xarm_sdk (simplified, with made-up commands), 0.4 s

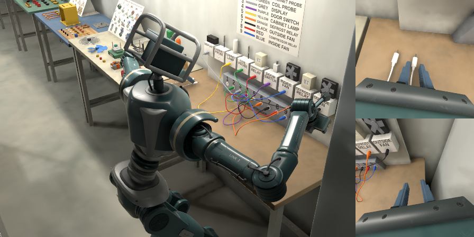R 476 -381 245, 69 14 -71, 21 -98 0, 30. L 557 593 32, 69 -14 -71, -21 -98 0, 22. Base. Camera -545 -1106 1021, 43 73 -53, 85 -53 -4
right.set_servo_cartesian([475.5, -381.2, 245.2, 179.7, -44.7, 12.3])
right.set_gripper_position(233)
left.set_servo_cartesian([557.2, 592.9, 32.1, 180.0, -44.7, -11.9])
left.set_gripper_position(172)
base.move(0.0, 0.0, 0.0)

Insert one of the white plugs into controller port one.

right.set_servo_cartesian([475.7, -381.2, 245.1, 179.7, -44.7, 12.3])
left.set_servo_cartesian([576.8, 587.9, 13.9, 180.9, -44.8, -12.5])
left.set_gripper_position(250)
base.move(0.0, -0.1, 0.0)
